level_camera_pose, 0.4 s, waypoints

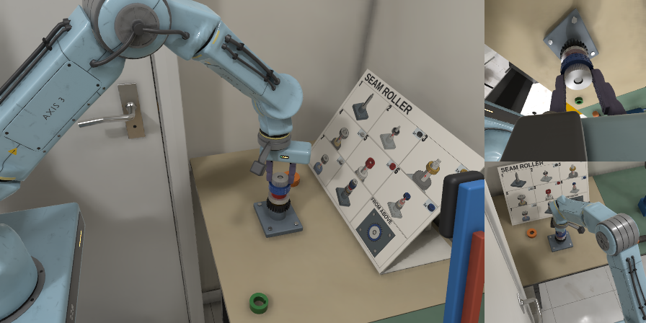R 67 537 672, 0 100 0, 98 0 -18, 36. Base. Camera 668, 0 60 80, 100 0 0
R517634418500600500598500482036 B500500500

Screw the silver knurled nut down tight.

R517634419500600500596500471000
